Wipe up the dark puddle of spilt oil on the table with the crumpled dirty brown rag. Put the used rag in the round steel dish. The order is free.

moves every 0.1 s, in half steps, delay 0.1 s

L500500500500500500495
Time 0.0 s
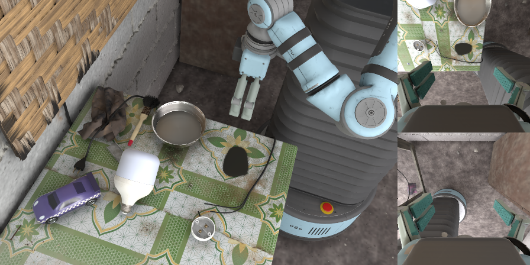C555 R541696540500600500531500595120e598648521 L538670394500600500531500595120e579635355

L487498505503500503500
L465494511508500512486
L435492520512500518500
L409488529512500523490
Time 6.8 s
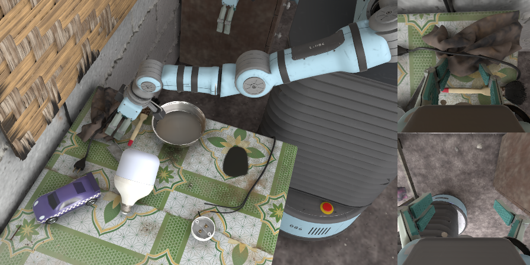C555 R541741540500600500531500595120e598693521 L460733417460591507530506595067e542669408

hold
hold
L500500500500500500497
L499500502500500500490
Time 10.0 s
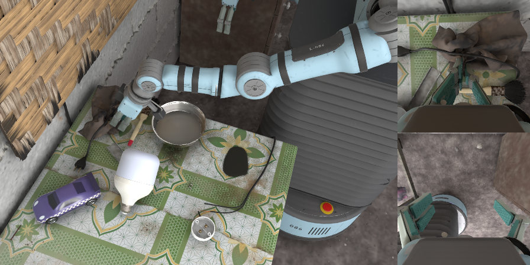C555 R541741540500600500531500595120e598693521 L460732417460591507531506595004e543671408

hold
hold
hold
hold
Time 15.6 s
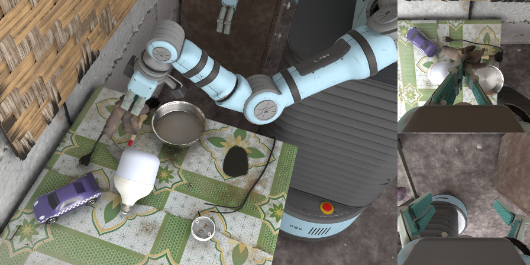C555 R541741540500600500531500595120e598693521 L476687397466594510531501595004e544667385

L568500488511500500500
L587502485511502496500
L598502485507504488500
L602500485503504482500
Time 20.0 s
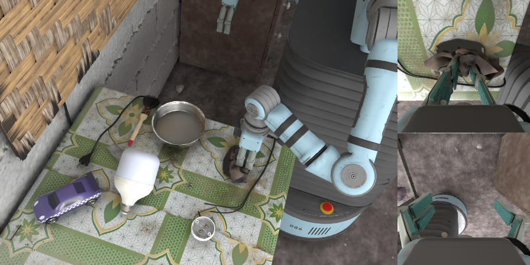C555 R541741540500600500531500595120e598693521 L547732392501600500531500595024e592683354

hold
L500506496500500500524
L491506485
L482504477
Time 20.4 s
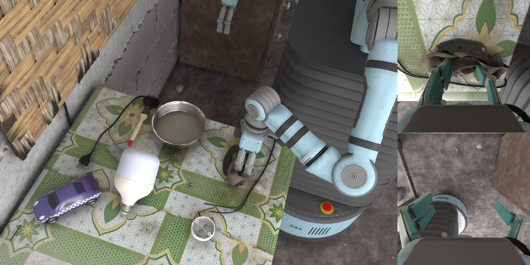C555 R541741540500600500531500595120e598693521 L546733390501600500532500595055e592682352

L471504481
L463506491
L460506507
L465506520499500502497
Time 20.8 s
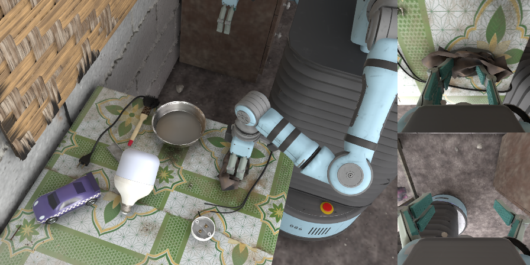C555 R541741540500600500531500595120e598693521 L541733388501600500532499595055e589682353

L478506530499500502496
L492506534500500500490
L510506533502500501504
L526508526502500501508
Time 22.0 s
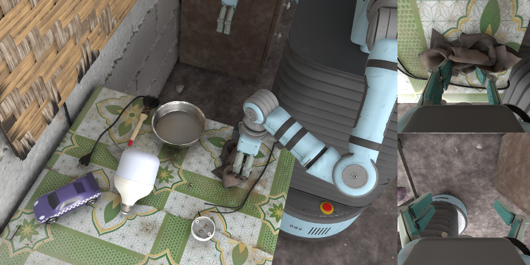C555 R541741540500600500531500595120e598693521 L544733389501600500532500595055e591681352

L459506500500500500509
L461508514
L473508528
L484506532
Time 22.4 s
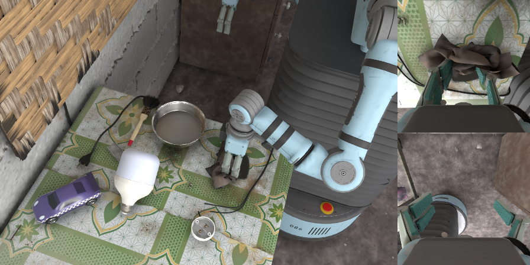C555 R541741540500600500531500595120e598693521 L538733390501600500532500595055e587685357

L492508523
L497508512
hold
L498508504503500499500
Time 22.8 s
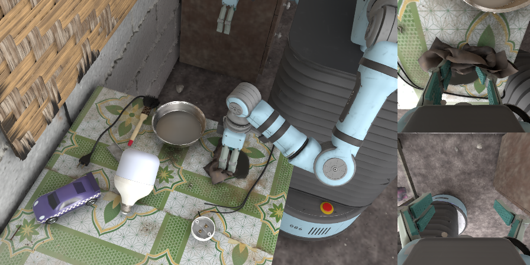C555 R541741540500600500531500595120e598693521 L537733393500600499532501595056e586690364

hold
hold
hold
hold
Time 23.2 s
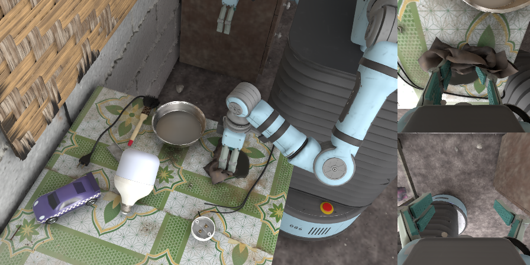C555 R541741540500600500531500595120e598693521 L537733393501600499531501595056e586691364

hold
hold
L508506508
L525506513504500500500
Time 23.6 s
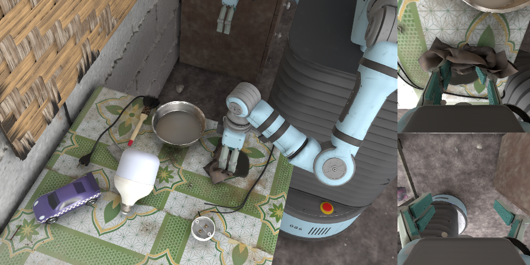C555 R541741540500600500531500595120e598693521 L537733394500600499531501595056e586691364

L540508508504500500500
L551508498
L550508484
L542508472503500497500
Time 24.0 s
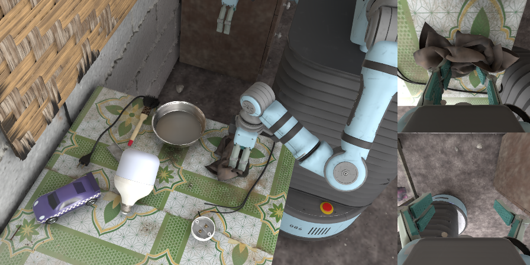C555 R541741540500600500531500595120e598693521 L545733394499600500532501595056e591689360

L523508466
L506508466
L486508472
L471508481
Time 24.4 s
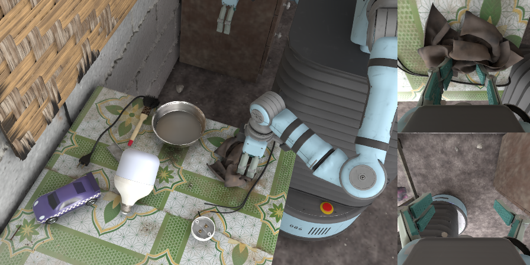C555 R541741540500600500531500595120e598693521 L548733388500600501532499595055e593676348

L463506495
L459506509
L469508522
L482506532
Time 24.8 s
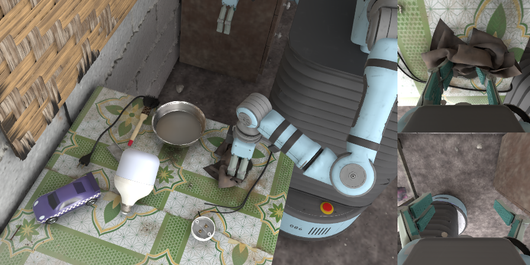C555 R541741539500600500531500595120e598693521 L541733388501600501531499595055e590681352

L499508532
L514508528
L527508518
L537508505
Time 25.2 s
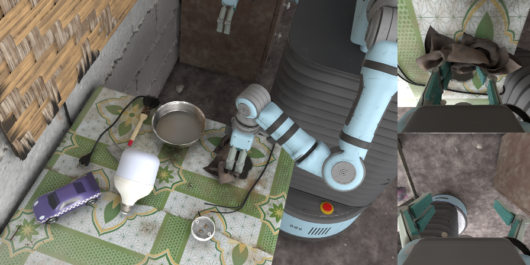C555 R541741540500600500531500595120e598693521 L542733394499600500532500595057e590688360

L540508489
L534508477
L520508469
L503508468
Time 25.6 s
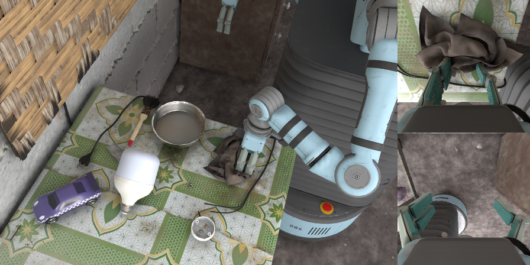C555 R541741540500600500531500595120e598693521 L549733392499600501532500595056e594683353

L486508472
L469508480
L461506494
L459506509
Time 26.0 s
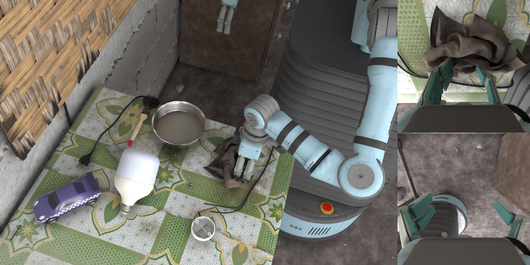C555 R541741539500600500531500595120e598693521 L544733387501600501532498595055e591678350

L469506522
L481506529
L499508532
L514508528
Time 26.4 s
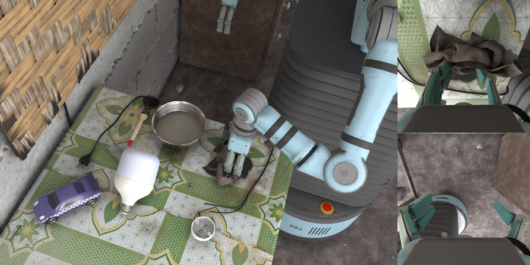C555 R541741540500600500531500595120e598693521 L540733391500600500531500595056e589685357

L527508518
L539508506
L539508491
L534508477
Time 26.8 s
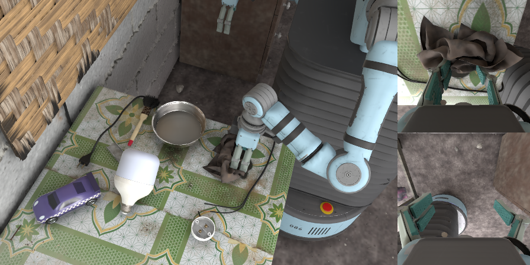C555 R541741540500600500531500595120e598693521 L546733394499600500532500595056e592688358

L520508469
L503508467
L486508472
L471508481
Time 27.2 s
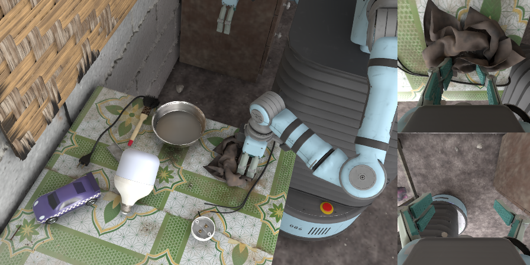C555 R541741540500600500531500595120e598693521 L548733389499600501532499595055e594677348

L463508495
L459506509
L467506521
L481508529
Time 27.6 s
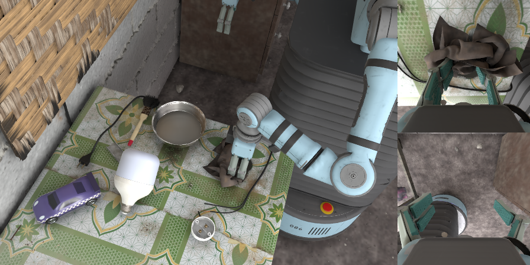C555 R541741540500600500531500595120e598693521 L541733389501600501531499595055e589683354

L497508532
L514508528
L527508518
L537508505
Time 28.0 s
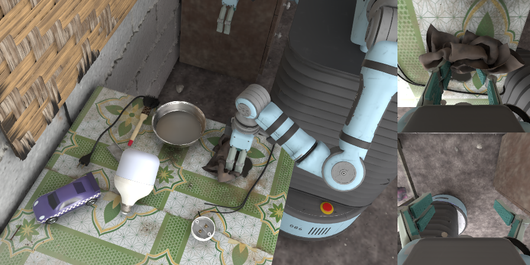C555 R541741540500600500531500595120e598693521 L542733394499600500532500595057e590688360

L539508491
L533508479
L519508471
L505508467
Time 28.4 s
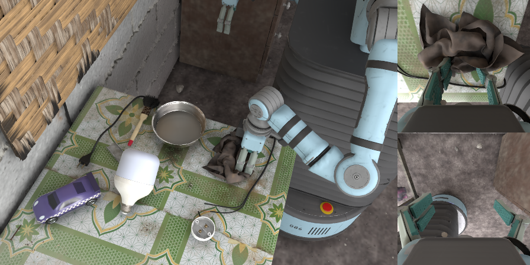C555 R541741540500600500531500595120e598693521 L549733391499600501532500595056e594680351

L488508471
L472508479
L462508492
L460506507
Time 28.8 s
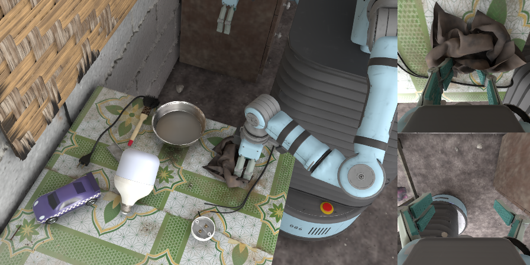C555 R541741540500600500531500595120e598693521 L545734387500600501532498595055e592676348

L468506519
L478506530
L488508528
hold
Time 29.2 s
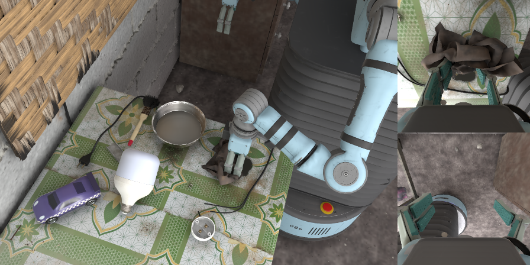C555 R541741540500600500531500595120e598693521 L540733391501600501531499595056e589685357

L498508506
hold
hold
hold
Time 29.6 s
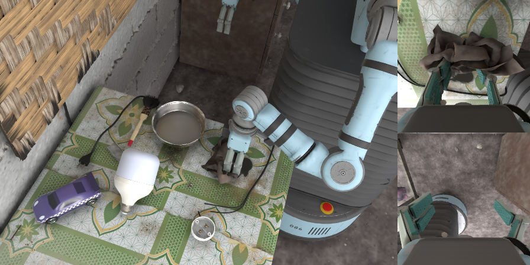C555 R541741540500600500531500595120e598693521 L540733392500600500531500595056e589687359

hold
L500508515
L503508534
L513508547
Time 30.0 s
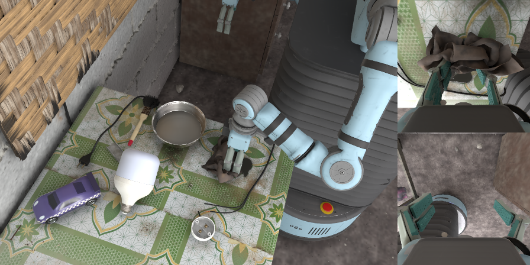C555 R541741540500600500531500595120e598693521 L540733395500600500531500595057e589690363

L525506548
L537506535
L544508519
L541508500
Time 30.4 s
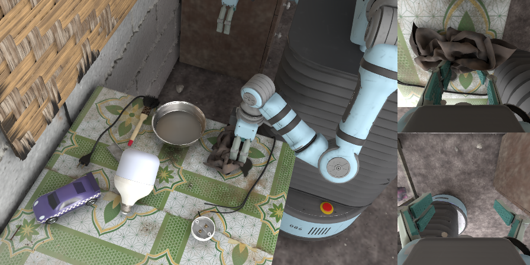C555 R541741540500600500531500595120e598693521 L545733402499600500531500595056e592696369

L532508481
L518508468
L503508462
L487508464
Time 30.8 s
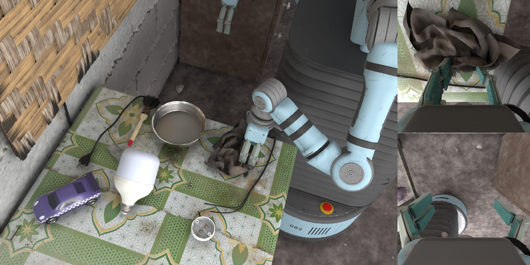C555 R541741540500600500531500595120e598693521 L550733397499600501532499595055e596689358

L473508471
L464508487
L463506504
L472506519
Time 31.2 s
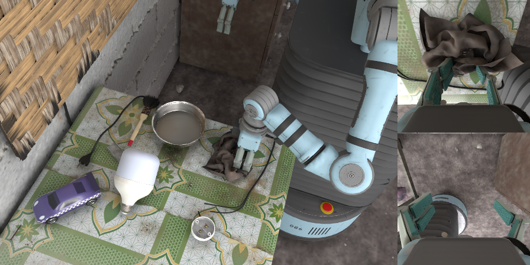C555 R541741539500600500531500595120e598693521 L544733394501600502532498595055e591687358

L485508530
L500508537
L515506537
L525508528
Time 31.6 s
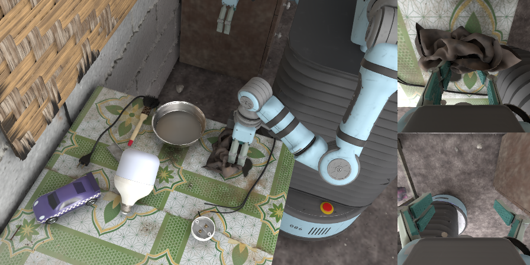C555 R541741540500600500531500595120e598693521 L544733401500600500531500595056e591695369

L534508512
L535508495
L528508479
L514508467
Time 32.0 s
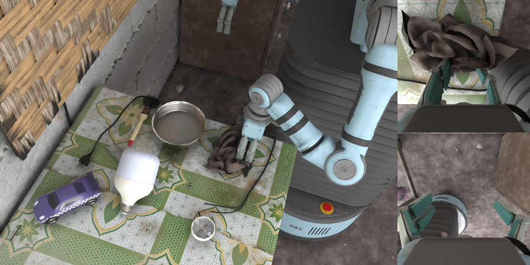C555 R541741540500600500531500595120e598693521 L550733401499600500532500595056e596694365

L501508461
L487508464
L473508471
L466508488
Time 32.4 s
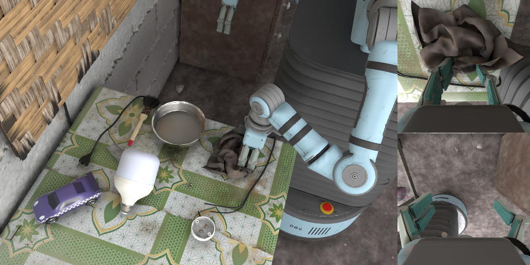C555 R541741540500600500531500595120e598693521 L549734395500600502532499595055e595686356

L465506505
L472506519
L484508532
L500508537
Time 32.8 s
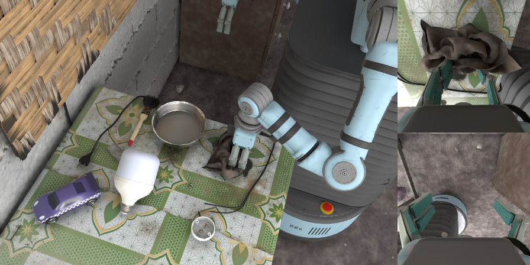C555 R541741540500600500531500595120e598693521 L543733397501600501531499595056e590692364

L515506537
L525508528
L534508512
L535508495
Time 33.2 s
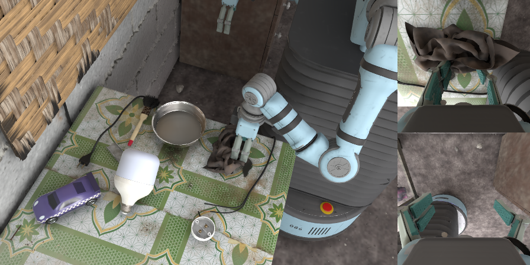C555 R541741540500600500531500595120e598693521 L547733402499600500532500595056e594696369

L529508478
L514508467
L501508461
L487508464
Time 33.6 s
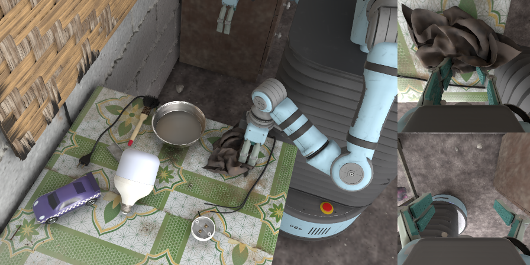C555 R541741540500600500531500595120e598693521 L550733398499600501532499595055e596691361

L473508471
L464508487
L465506505
L472506521
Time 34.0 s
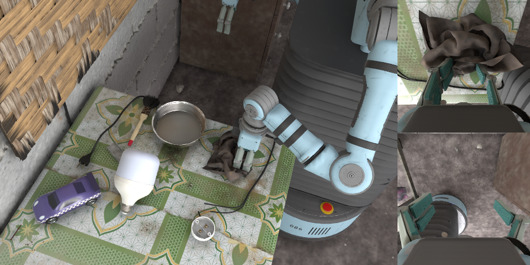C555 R541741539500600500531500595120e598693521 L544733394501600502532498595055e591687358

L484508532
L500508537
L515506537
L528508527
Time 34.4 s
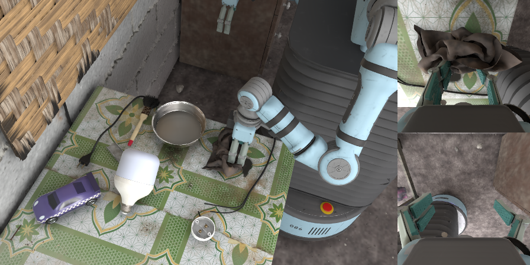C555 R541741540500600500531500595120e598693521 L543733400500600500531500595057e590694367

L535508510
L535508495
L527508479
L514508467
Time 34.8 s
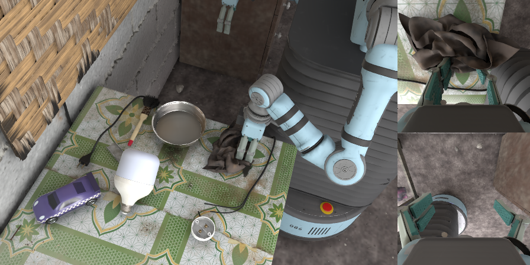C555 R541741540500600500531500595120e598693521 L550733400499600501532500595056e596694365

L501508461
L487508464
L473508471
L464508487
